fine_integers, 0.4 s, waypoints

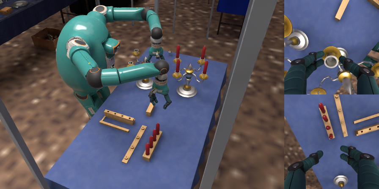R 498 -412 1011, 0 0 -100, -87 49 0, 43, tips 0 -31 145, 12 30 147, -12 30 146. L 435 -28 985, -1 0 -100, -98 -20 1, 37, tips 0 28 145, 12 -27 147, -12 -27 146. Base. Camera 550 -1329 1883, -12 74 -66, 99 14 -2
49750,-41187,101098,-15808,27114,-28,4334,0,-3053,14550,1151,3000,14660,-1151,2984,14628,43512,-2827,98506,24249,-19869,-81,3714,0,2754,14511,1152,-2657,14667,-1152,-2683,14613,0,0,0

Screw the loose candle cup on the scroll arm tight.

49752,-41176,101103,-15808,27115,-30,4415,0,-3016,14532,1151,3074,14674,-1151,2993,14622,43522,-2883,98514,30477,-7446,-65,3741,0,2765,14508,1152,-2645,14674,-1151,-2652,14608,-6,-16,2
